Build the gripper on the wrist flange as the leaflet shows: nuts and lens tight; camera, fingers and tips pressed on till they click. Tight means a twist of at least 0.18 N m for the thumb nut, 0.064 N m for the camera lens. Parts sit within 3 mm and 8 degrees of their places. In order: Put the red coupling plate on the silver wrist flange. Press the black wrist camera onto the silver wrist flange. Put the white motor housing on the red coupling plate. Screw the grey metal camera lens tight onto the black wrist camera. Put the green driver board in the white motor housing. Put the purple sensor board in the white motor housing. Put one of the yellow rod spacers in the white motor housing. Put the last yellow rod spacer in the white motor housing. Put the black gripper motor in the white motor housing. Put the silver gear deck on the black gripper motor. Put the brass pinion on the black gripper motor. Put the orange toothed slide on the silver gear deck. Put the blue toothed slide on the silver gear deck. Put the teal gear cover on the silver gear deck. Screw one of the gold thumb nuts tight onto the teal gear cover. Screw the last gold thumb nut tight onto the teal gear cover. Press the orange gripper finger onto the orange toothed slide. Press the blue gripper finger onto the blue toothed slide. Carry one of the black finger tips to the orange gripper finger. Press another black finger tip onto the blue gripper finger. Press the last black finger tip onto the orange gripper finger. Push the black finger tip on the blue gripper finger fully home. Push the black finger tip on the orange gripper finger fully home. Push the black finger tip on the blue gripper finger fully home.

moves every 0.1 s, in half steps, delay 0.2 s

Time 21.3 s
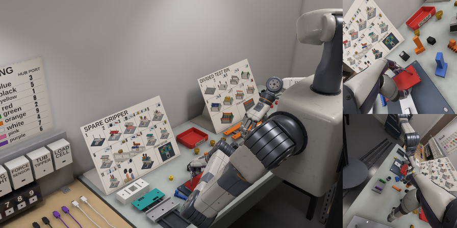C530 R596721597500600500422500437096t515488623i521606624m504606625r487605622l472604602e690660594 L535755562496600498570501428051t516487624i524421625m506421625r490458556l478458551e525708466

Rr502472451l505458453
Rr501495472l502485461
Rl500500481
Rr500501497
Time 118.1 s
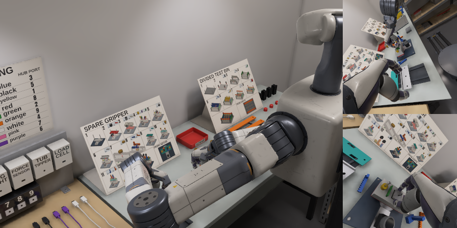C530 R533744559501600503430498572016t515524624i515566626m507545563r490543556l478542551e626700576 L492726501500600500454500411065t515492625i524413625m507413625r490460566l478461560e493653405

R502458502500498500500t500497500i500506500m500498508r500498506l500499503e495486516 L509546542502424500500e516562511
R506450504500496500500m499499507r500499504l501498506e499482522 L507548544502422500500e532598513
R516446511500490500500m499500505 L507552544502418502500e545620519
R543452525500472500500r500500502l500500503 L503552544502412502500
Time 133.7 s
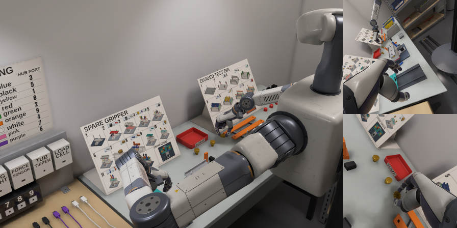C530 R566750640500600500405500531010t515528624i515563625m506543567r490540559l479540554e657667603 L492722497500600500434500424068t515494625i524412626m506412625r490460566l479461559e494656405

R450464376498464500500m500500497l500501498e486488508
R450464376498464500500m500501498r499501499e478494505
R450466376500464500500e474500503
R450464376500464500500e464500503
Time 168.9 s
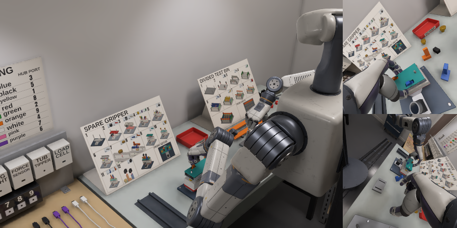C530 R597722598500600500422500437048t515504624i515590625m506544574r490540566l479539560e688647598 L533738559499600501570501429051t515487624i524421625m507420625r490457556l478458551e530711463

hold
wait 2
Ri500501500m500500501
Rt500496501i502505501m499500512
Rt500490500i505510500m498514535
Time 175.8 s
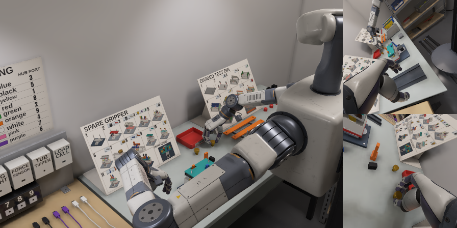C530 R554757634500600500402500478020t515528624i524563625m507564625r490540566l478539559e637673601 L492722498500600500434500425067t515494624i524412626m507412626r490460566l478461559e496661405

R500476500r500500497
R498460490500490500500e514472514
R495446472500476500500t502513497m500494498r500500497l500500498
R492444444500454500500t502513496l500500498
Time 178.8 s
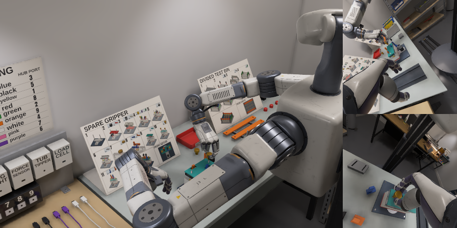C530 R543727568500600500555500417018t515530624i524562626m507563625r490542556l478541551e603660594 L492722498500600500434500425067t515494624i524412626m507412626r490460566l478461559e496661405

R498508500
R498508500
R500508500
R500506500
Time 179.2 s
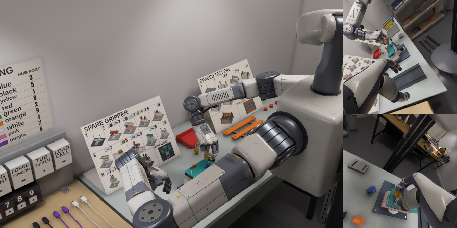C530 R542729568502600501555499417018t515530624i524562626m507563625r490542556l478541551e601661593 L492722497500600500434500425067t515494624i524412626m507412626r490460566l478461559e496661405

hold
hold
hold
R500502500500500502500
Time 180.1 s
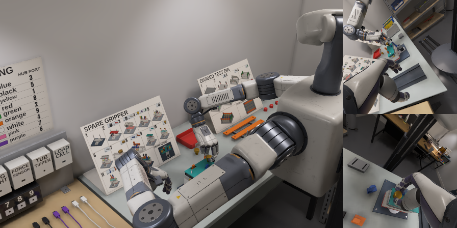C530 R542731568501600500555500417018t515530625i524562626m507563625r490542556l478541551e602662593 L492722498500600500434500425067t515494624i524412626m507412626r490460566l478461559e496661405

R500502500500618500500
R500502500498626500500
R500502500500624500500e611504536
R500502500500622502500
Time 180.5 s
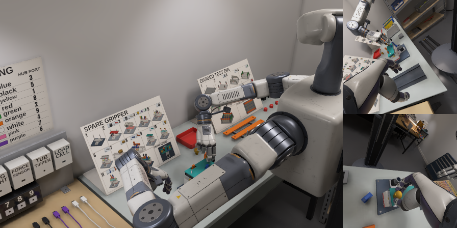C530 R542731568500600501501501400018t515530625i524562626m507563625r490542556l478541551e614664599 L492722498500600500434500425067t515494624i524412626m507412626r490460566l478461559e496661405

R500502500500610502500
R500502500500600502500
R500502498500590500500e552506506
R500502498500588500500e548546488
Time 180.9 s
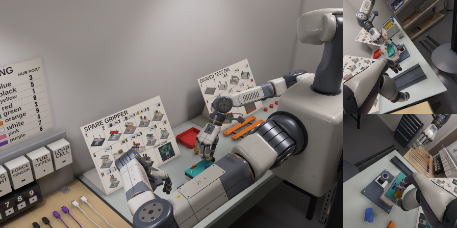C530 R543731568500600500432500427018t515530625i524562626m507563625r490542556l478541551e632664604 L492722497500600500434500425067t515494624i524412626m507412626r490460566l478461559e496661405

R498502498500588500500e547586468
R498502498500594500500e540616443
R498502498500608500500t504518494r499501499e522624427
R498502500500622500500
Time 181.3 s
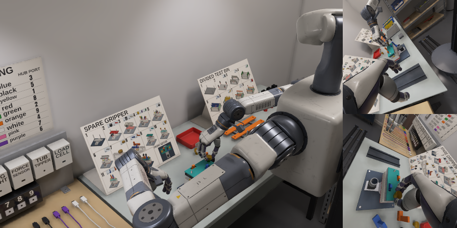C530 R542731568500600500403500476018t514530625i523562625m507563625r490542556l478541551e642670603 L492722498500600500434500425067t515494624i524412626m507412626r490460566l478461559e496661405

R498502500502630500500
R498500500502618500500
R500496500502576500500
R500494500
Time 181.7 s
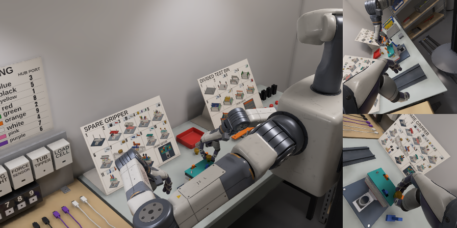C530 R542731568499600499414500550018t515529624i523562625m507563625r489543556l478542551e642691589 L492722497500600500434500425067t515494624i524412626m507412626r490460566l478461559e496661405

hold
hold
R500494500500500498500
hold
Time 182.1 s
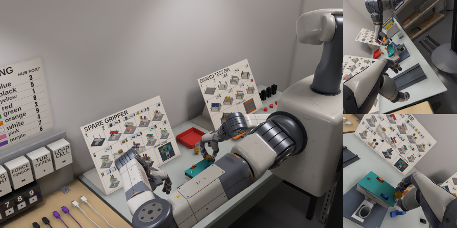C530 R542731568499600500427499568018t515529624i523562625m507563625r489543556l478542551e637697583 L492722498500600500434500425067t515494624i524412626m507412626r490460566l478461559e496661405

hold
R500498498t503517495m499494498
R498500500502500502500t501508498i499496499m500497499
R492500508506500506500t500499500i500501500m500501500
R486500514510498510500t500497500i500503500m501503500
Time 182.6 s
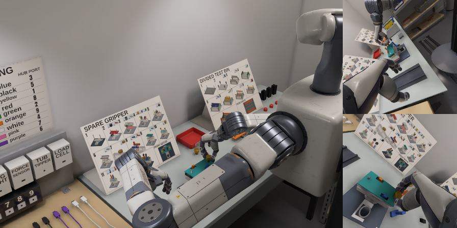C530 R542731568500600500427500568018t515529624i523562626m506563625r489543556l478542551e637697583 L492722498500600500434500425067t515494624i524412626m507412626r490460566l478461559e496661405

R478500509510490510500t501497500i500506500m500505500
R472504499506478506500t501496499i500511500m500509500r500499502l500499501
R468504499502472502500r500498506l501498506
R468504503500468500500t502504498m500505500r500499505l500499504
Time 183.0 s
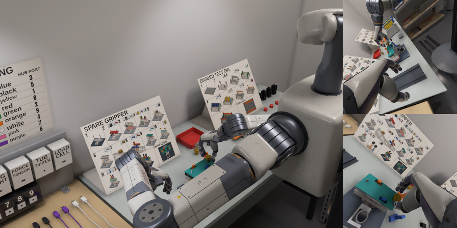C530 R540730569495600505426493567031t514519625i523564625m507566625r489543556l478542551e638697583 L492722497500600500434500425067t515494624i524412626m507412626r490460566l478461559e496661405

R474502511500468500500t501507499r501498504l501499503
R479502519500468500500t499510499r500499505l500500502e503470528
R491504526500470500500t497509499
R505504528500468500500t494507499r500501503
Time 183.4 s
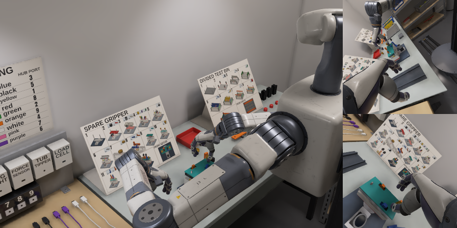C530 R534730569493600504414492551044t519514624i523573625m507573625r490541561l478540555e636694586 L492722497500600500434500425067t515494624i524412626m507412626r490460566l478461559e496661405

R519504525500468498500t491505499r500501502l501500502
R530504513500468498500t490500500
R532506497500468498500t493495501r500500501
R529504485500468500500t496492501l500500501
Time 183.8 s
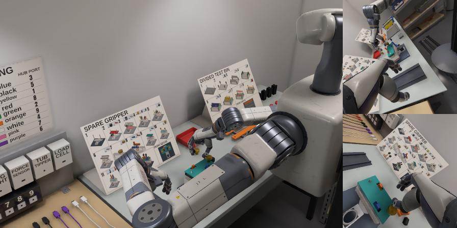C530 R533730573492600503406491533030t518528623i523573625m507573625r490540565l478540557e640688591 L492722497500600500434500425067t515494624i524412626m507412626r490460566l478461559e496661405

R523504475498468500500t500490502
R513502468498468500500t503492502
R503502466498468500500t505494501
R493500468500468500500t507498501
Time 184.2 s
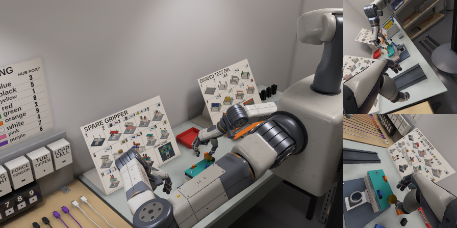C530 R538731571492600502401492512035t508523623i523573625m507573625r490540566l478540559e645684594 L492722498500600500434500425067t515494624i524412626m507412626r490460566l478461559e496661405

R483500473500470500500t507502500
R477500479500470500500t506505500
R472500489500470500500t504507500
R472500501500468500500t501509499
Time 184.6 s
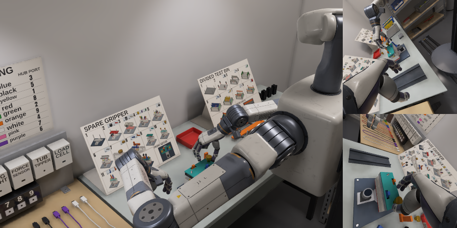C530 R538731565492600500401492492045t514513625i523573625m507573625r490540566l478540559e644682596 L492722498500600500434500425067t515494624i524412626m507412626r490460566l478461559e496661405

R478502513500468500500t498508499
R485502524500468500500t496506499
R499502530500470500500t492504500
R513502530500470500500t490499500
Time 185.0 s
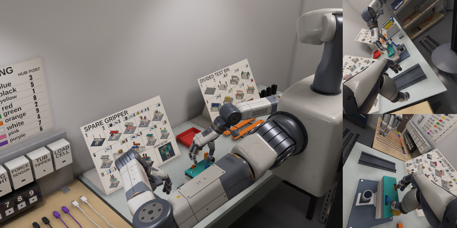C530 R533731563492600498405492471038t522520624i523573625m507573625r490540566l478540559e638678598 L492722497500600500434500425067t515494624i524412626m507412626r490460566l478461559e496661405

R525504525500470500500t490494501
R534504515500468500500t492489501e514482512
R536506501500468498500t496486502
R536506489500468498500t500484502
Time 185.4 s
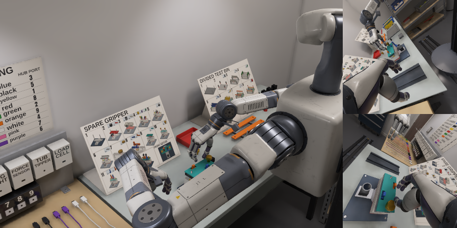C530 R534730567492600496412491453026t514532622i523573625m507573625r490540566l478540559e637674600 L492722497500600500434500425067t515494624i524412626m507412626r490460566l478461559e496661405

R529504477500468498500t505488502
R519502471500468498500t507494501
R505500468500470500500t506499501
R495500472498470500500t505502500
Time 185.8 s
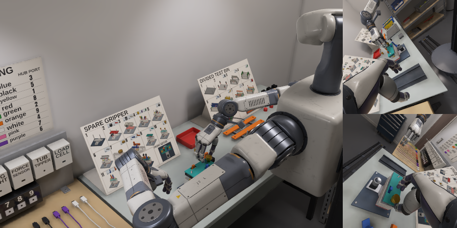C530 R540731566493600495424492436043t509515624i523573625m507573625r490540566l478540559e639672602 L492722498500600500434500425067t515494624i524412626m507412626r490460566l478461559e496661405

R487500476498470500500t504505500
R479500481500468500500t501508500
R474498493500468500500t498511500
R474498505500468500500t495512499
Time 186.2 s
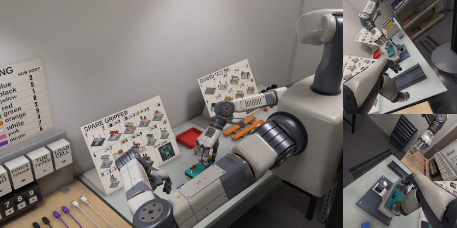C530 R541731560495600494438492422048t518510625i523573625m507573625r490540566l478540559e634673600 L492722498500600500434500425067t515494624i524412626m507412626r490460566l478461559e496661405

R479498519500470500500t492511499
R487500530502468502500t487507499
R503502536502468500500t487499500
R515504535500468500500t489493500
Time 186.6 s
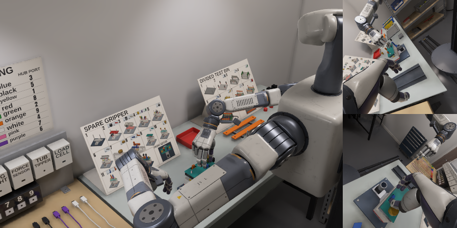C530 R537731559496600492455491411033t525526624i523573625m507573625r490540566l478540559e626674598 L492722497500600500434500425067t515494624i524412626m507412626r490460566l478461559e496661405

R527504525500468498500t493489501
R536504515500468498500t498486502e496490504
R536504501502468498500t503488502
R534502493500470498500t507491502
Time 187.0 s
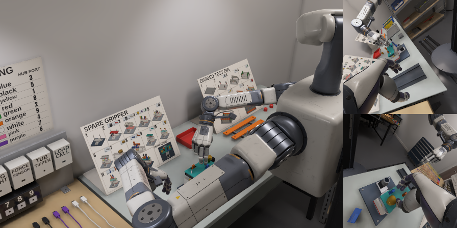C530 R539731564497600492475491404030t507528622i523573625m507573625r490540566l478540559e622673598 L492722497500600500434500425067t515494624i524412626m507412626r490460566l478461559e496661405

R529502481500470500500t510497501
R521500475500468500500t510503501
R509502470500468500500t507507500
R497500470500468498500t504510500
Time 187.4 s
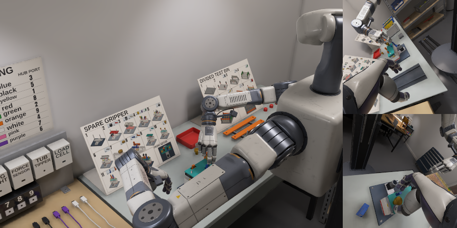C530 R545731564499600492495492400047t510511624i523573625m507573625r490540566l478540559e622672598 L492722498500600500434500425067t515494624i524412626m507412626r490460566l478461559e496661405

R485500477500468498500t500511499
R476500487500468500500t496511499
R474500501500468500500t493509499
R475500515502468500500t488503500
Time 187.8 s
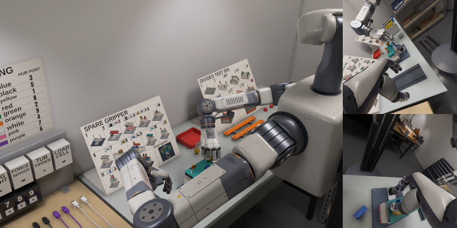C530 R546731559501600492515492401042t525516625i523573625m507573625r490540566l478540559e616672596 L492722498500600500434500425067t515494624i524412626m507412626r490460566l478461559e496661405

R483502527502468500500t488496501
R493504536502468500500t488490502e464482489
R505504536500468500500t492486502e474482493
R517504537502470500500t497484502
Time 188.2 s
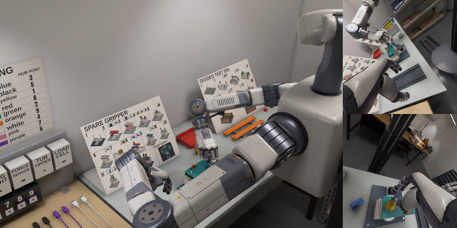C530 R542731560503600492535492407025t517533622i523573625m507573625r490540566l478540559e607671592 L492722497500600500434500425067t515494624i524412626m507412626r490460566l478461559e496661405

R527504527502470498500t502487501
R533502517502470498500t506491501
R534500503500468498500t508497501
R530500493500468500500t507503501
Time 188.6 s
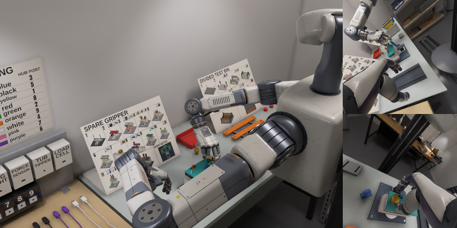C530 R544731565504600493553492416042t506516624i523573625m507573625r490540566l478540559e604668592 L492722497500600500434500425067t515494624i524412626m507412626r490460566l478461559e496661405

R525500483500468500500t506507500
R517500477500468500500t503510500
R503500472500470500500t500512499
R491500472500468500500t495512499e463482483
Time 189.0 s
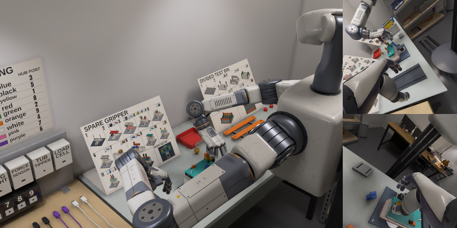C530 R550731565505600494570492429049t517509625i523573625m507573625r490540566l478540559e605668592 L492722498500600500434500425067t515494624i524412626m507412626r490460566l478461559e496661405

R479500479500468500500t492510499e451472478
R468500491500468500500e449472474
R466502507500468500500t489497501e451482470
R469502521500468500500t491492501
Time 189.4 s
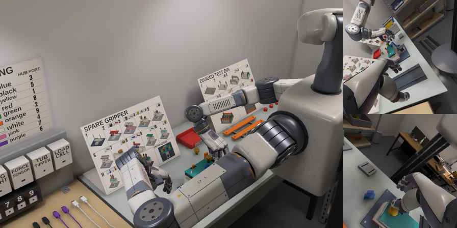C530 R551731562506600495582492444031t523527623i523573625m507573625r490540566l478540559e600665590 L492722498500600500434500425067t515494624i524412626m507412626r490460566l478461559e496661405

R479502535500468500500t494488502
R489502538502470502500t498489501
R489500530506480508500t503491501
R487500516506492514500t505495501
